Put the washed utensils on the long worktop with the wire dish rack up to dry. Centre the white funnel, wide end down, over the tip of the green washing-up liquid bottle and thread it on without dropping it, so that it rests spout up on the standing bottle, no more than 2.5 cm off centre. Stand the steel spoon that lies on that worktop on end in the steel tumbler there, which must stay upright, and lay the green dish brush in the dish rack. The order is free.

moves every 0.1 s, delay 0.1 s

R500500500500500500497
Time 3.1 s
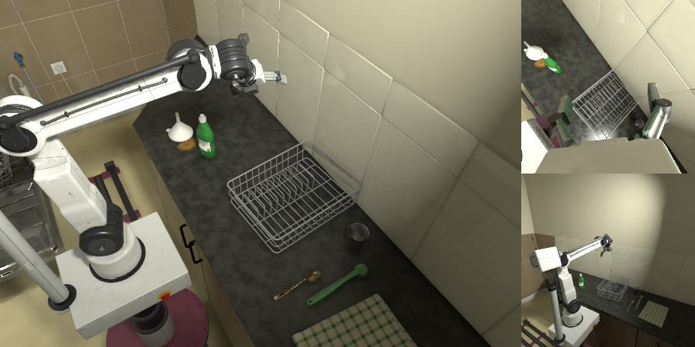C549 R503678485527576559594465502126e364653417

R498496504
R495491511500500501492
R489494524500500502500
R482504537500500503495
R476519548501500504500
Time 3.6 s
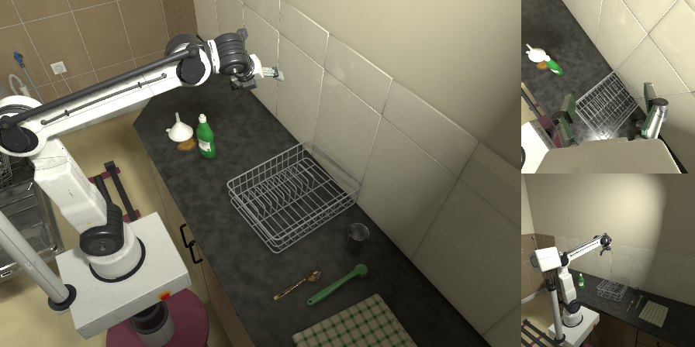C549 R501676490526576559594467502116e365653417

R473530555501500504494
R472537557501500505500
R472541558500500505495
R470543557500500505500
R469544555500500505494
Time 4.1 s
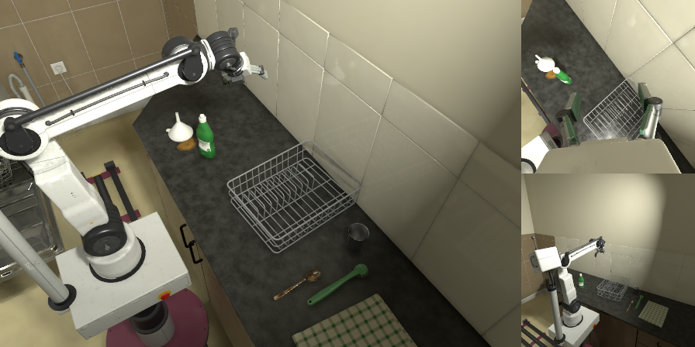C549 R490688511521577560596472501103e365653414

R467545553500499505500
R465545552500499505494
R462545550500499505500
R459544548500500504494
R456544545500500504500
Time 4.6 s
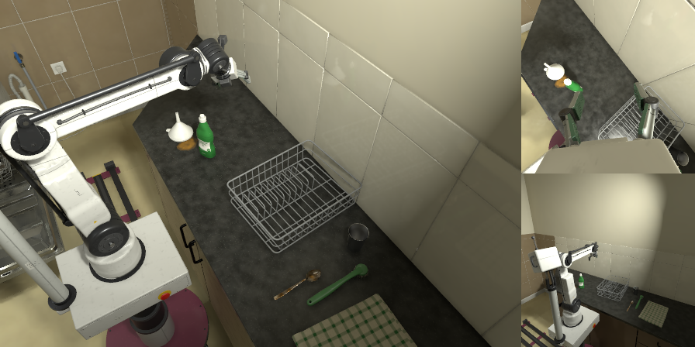C549 R477706533516579560598479502090e368653413

R454544543500500505495
R452543542500500505500
R450543540500500505494
R447542537500500505500
R445542535499500505495
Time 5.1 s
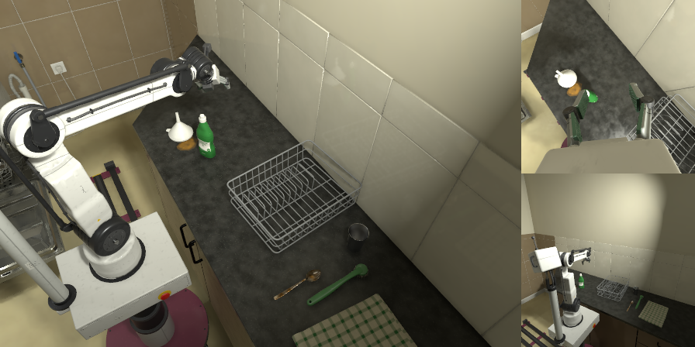C549 R459724550512580559599484501077e372652415

R443541533499500505500
R442541532499500505494
R442542530499500504500
R443543529499500504494
R445545530499499505500
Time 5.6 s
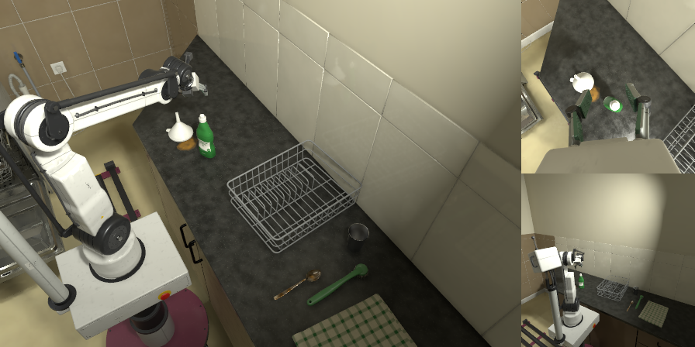C549 R436741563508581559600490501064e375652419

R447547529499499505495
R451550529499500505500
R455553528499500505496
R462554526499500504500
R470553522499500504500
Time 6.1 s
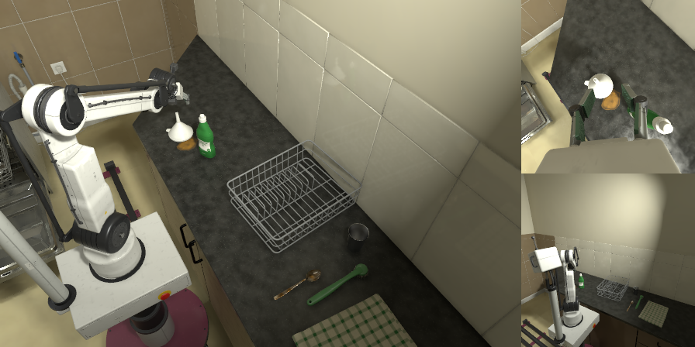C549 R416760575503582558600496501053e380653431

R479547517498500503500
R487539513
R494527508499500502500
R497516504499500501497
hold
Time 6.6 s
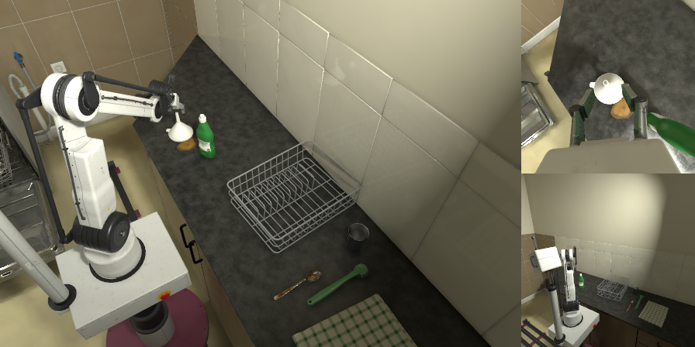C549 R409777581500582557600499500053e383656447

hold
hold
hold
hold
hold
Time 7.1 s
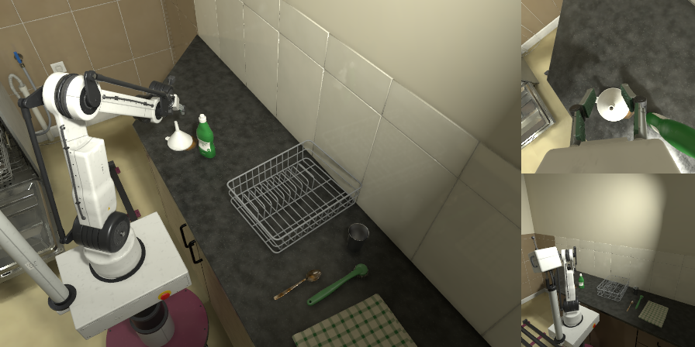C549 R409778581500583556600500500050e384656449

R500509497
R500520493
R500530489
R500534488
R500531488
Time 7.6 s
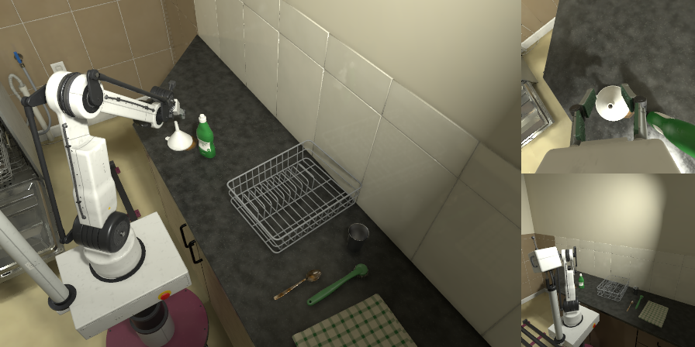C549 R409784579500583556600500500050e384657451

R500525491
R500516494
hold
hold
R500500499500500500460
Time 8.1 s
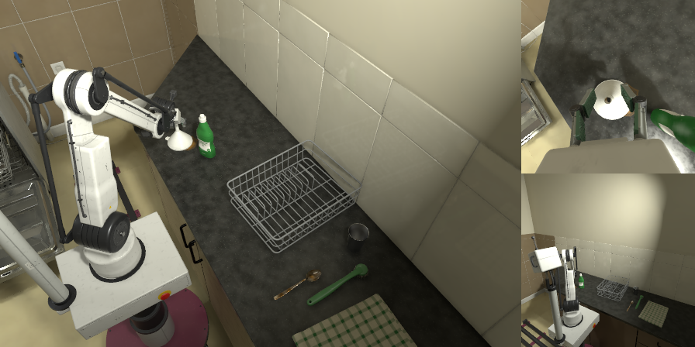C549 R409792577500583556600500500050e386659456

R500500499500500500460
R500500500500500500460
R500500500500500500462
hold
hold
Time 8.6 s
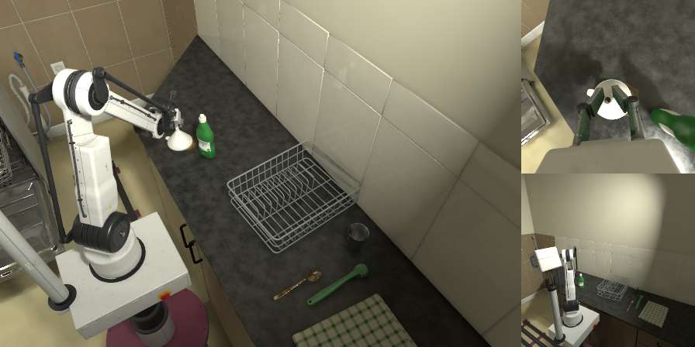C549 R409792576500583556600500500017e386659456

hold
hold
R500489500
R500476500
R501458499
R502445499
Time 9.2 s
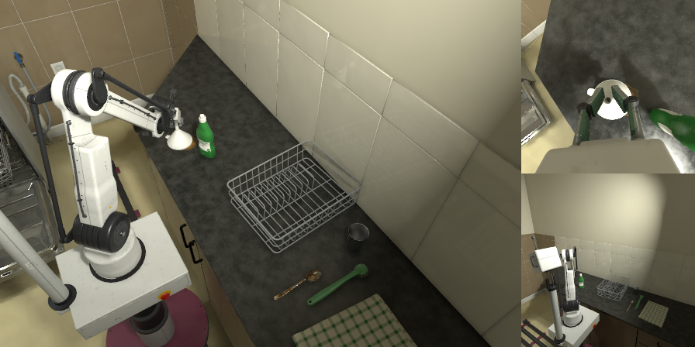C549 R409789576500583556600500500016e385658454

R503434498
R505428497
R507424495
R510424494
R514424491
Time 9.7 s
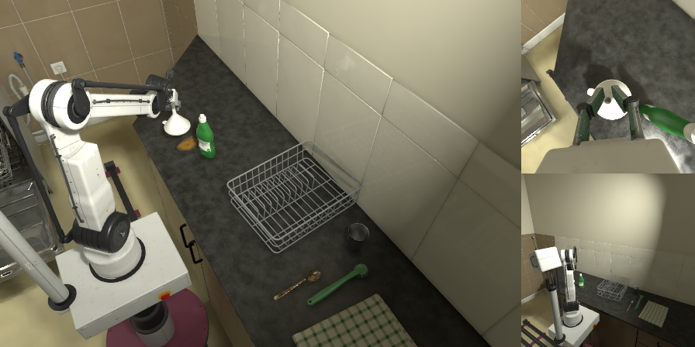C549 R410764576500583556600500500016e381653436

R519426488
R528432483
R537440477
R547456471
R554471466
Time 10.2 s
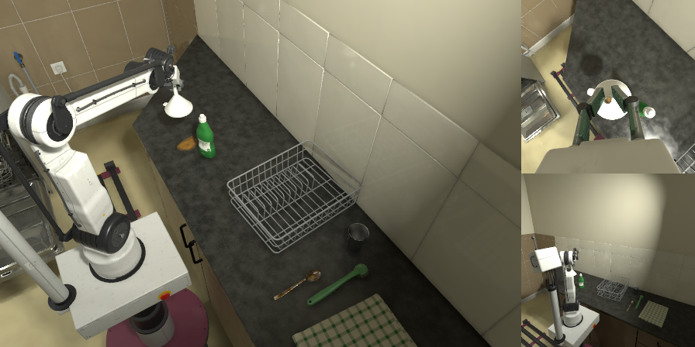C549 R419736570500583556600500501016e376652420

R555486466
R551495468500500500500
R540502475
R530507482
R518507489
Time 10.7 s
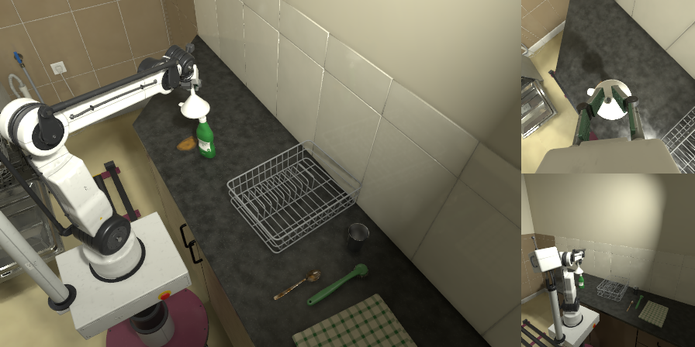C549 R438729557499583556600500501016e373652416

hold
R503502498
hold
hold
hold
R499506506
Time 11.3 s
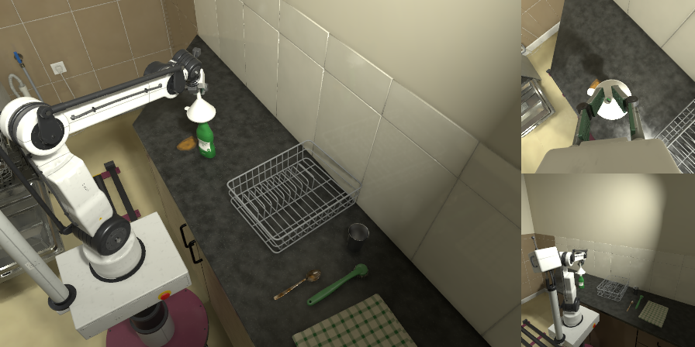C549 R443731555500583556600500501016e374652416

R499513511
R499526512
R500537508
R500542503
R500542500
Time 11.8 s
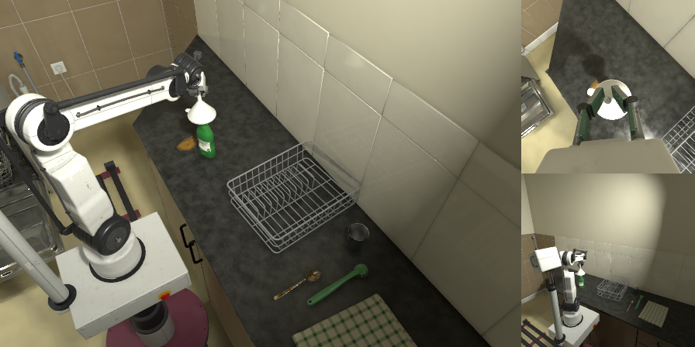C549 R443737558500583556600500501016e376652420

R500534500
R500527499
R500518500
R500512500500500500524
R500506500
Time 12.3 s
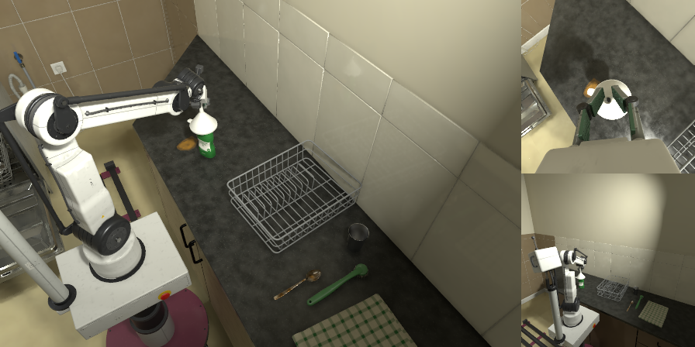C549 R443751558500583556600500501016e379652425

hold
hold
hold
hold
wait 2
R500490498
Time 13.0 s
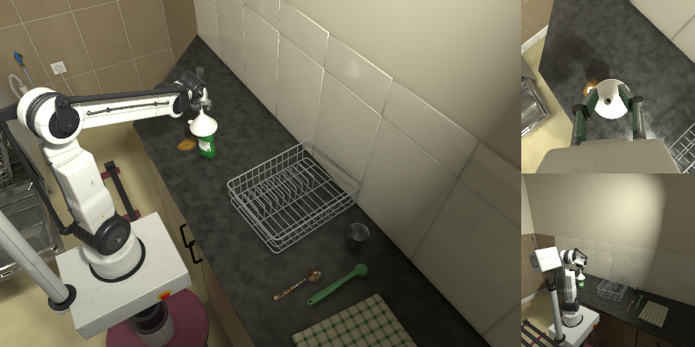C549 R443752558500583556600500501040e380652425

R501478496
R503462492
R506450487
R511442481
R517439474
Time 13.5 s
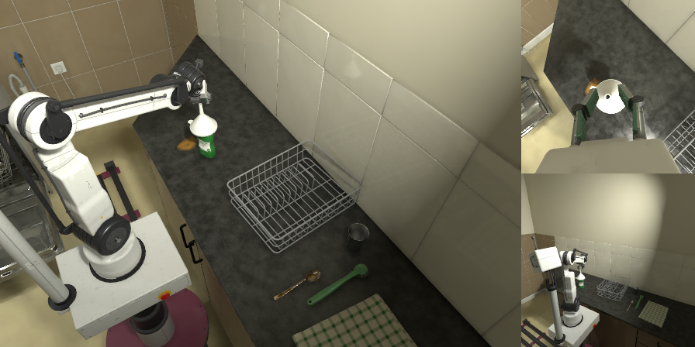C549 R444740555500583556600500501040e377652421

R526445467
R535453460
R543467454
R549479451
R553493450
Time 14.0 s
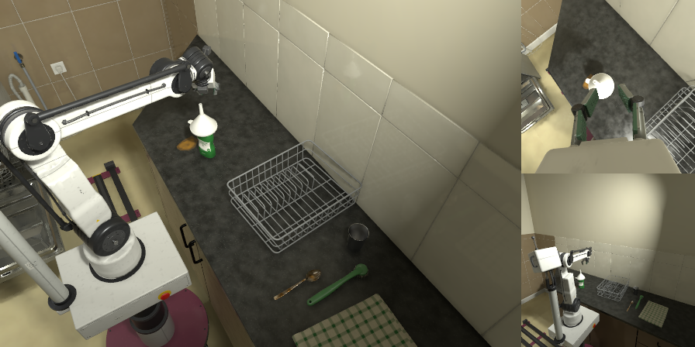C549 R456721541500583556600500501040e370653413

R554504450
R554513451
R554519451
R554524452
R553526452
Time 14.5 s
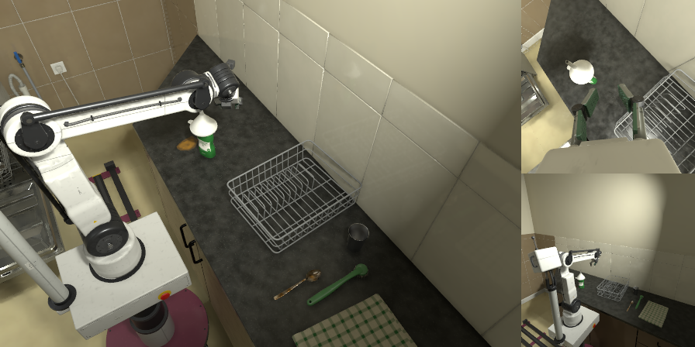C549 R477723521499582557600500501040e371652416

R552528453499501500500
R550529452499502500500
R549529451499506500500
R549529450499511500503
R547530448499514500503
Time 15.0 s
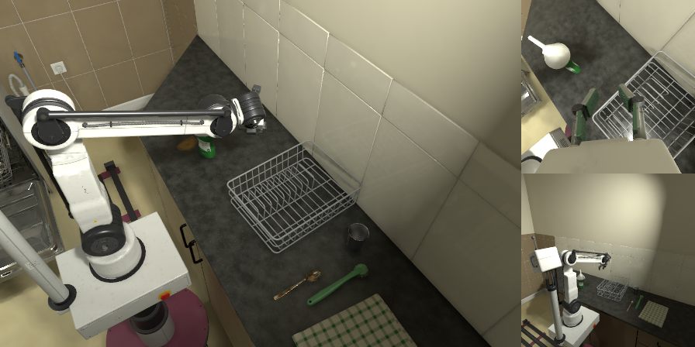C549 R497735502501582557600501498040e380652422

R547530448499516499500
R545530446499516499500
R543529445499516499500
R542529444499516500500
R541529443500516500500
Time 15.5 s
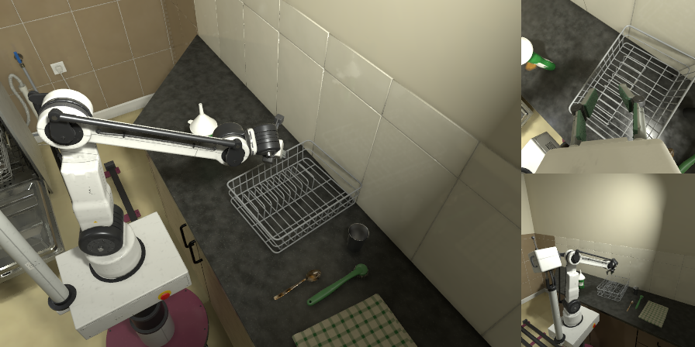C549 R515746480513582555597500477043e389653423

R539530443500516500500
R537530441499515500503
R535530440499515500500
R534530439499516500500
R533530438499516499500
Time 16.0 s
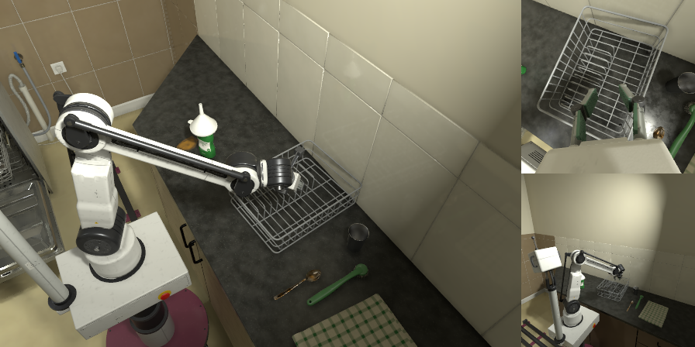C549 R530758457524582552590501457043e400655421

R532530438499516499504
R530529437499516499500
R529530437499516500500
R528530437500516500500
R528531437500516500500
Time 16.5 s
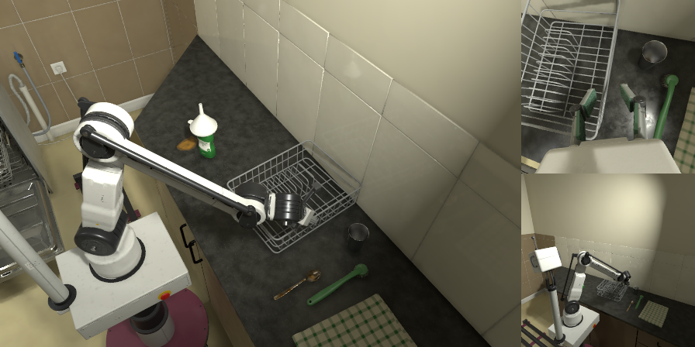C549 R542770432535582545579500438048e411658417

R529532437500516500500
R528533438499516500503
R529535440499515500503
R528537443499515500500
R526537450499514500500
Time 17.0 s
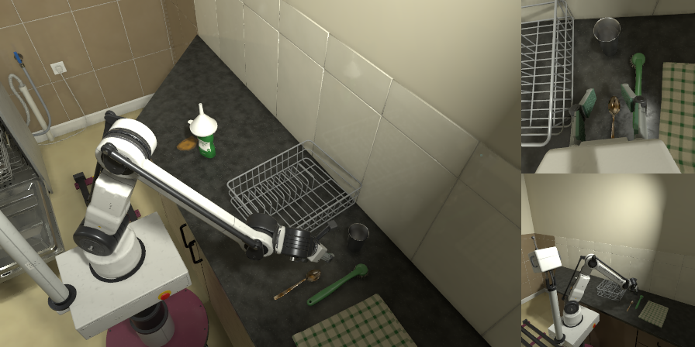C549 R553783407544582537564501423051e425664409

R523536458499513500500
R518532471499510500500
R514528481499508500500
R508519491
R504510496
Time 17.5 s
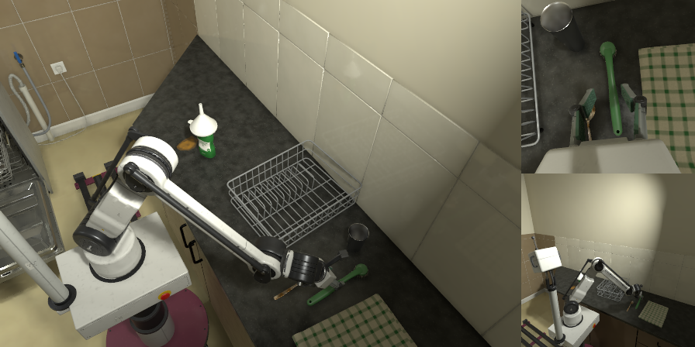C549 R561797393549582530552500414051e437672402

R502504499500501500500
hold
hold
hold
R502508501
R504517502
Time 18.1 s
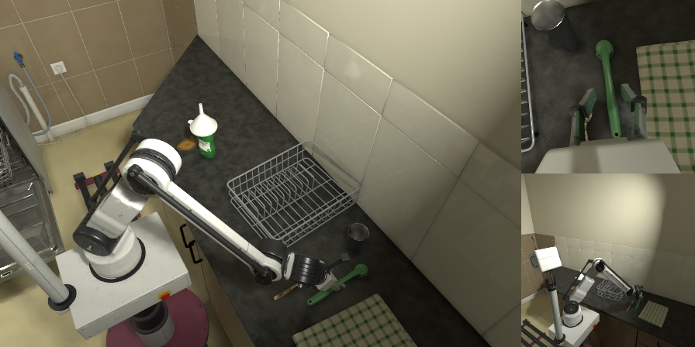C549 R562798393549582529550500414051e439673402

R507526503
R508529503
R507527503
R505522502
R503514501
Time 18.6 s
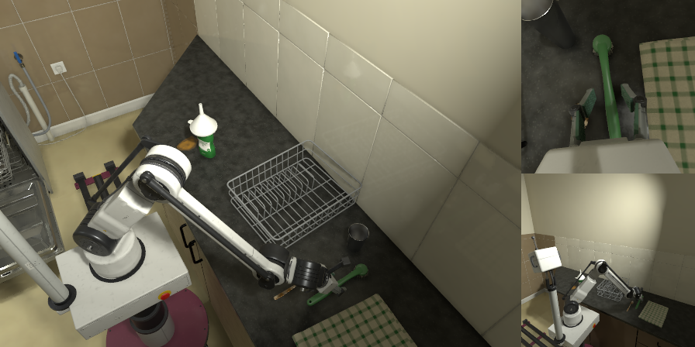C549 R565807394549582529551500414051e445678401

hold
hold
R500500500500500500460
R500500500500500500460
R500500500500500500460
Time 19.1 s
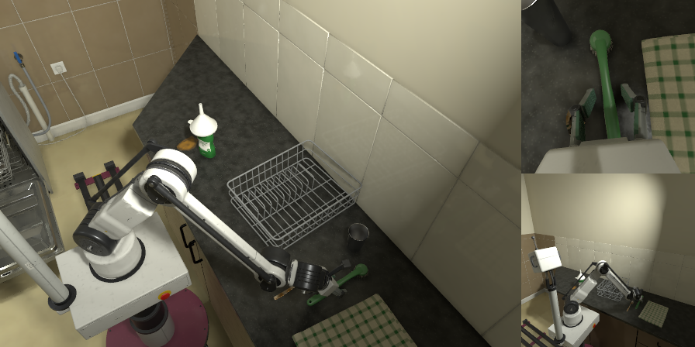C549 R565811394549582529551500414047e447680400

R500500500500500500464
hold
hold
hold
hold
R499490501
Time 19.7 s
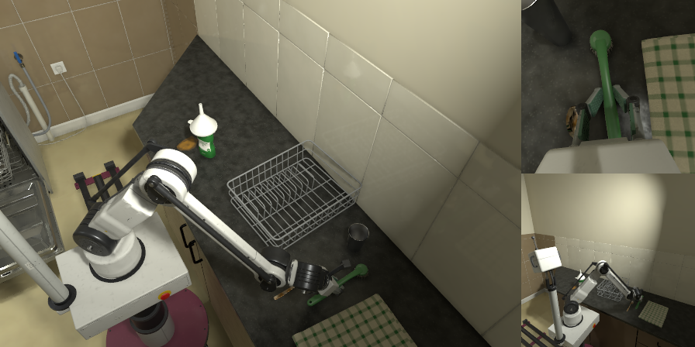C549 R565811394549582529551500414020e447680400

R499478502
R497462505
R496451509500499500500
R493443516500498499500
R489439525
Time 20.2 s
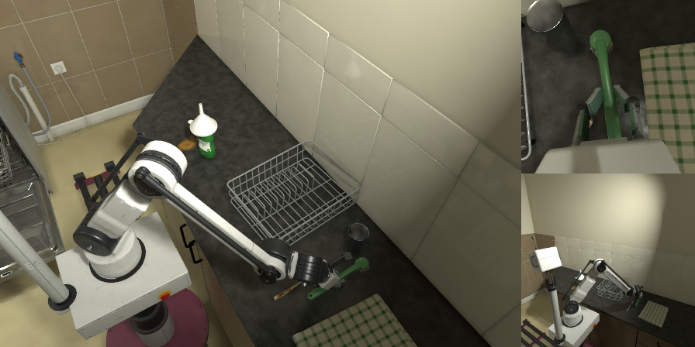C549 R565799396549582529551500414020e442675402

R484441534500498499500
R481446543
R477454550500498500500
R475461555501498500500
R473468559501498500500
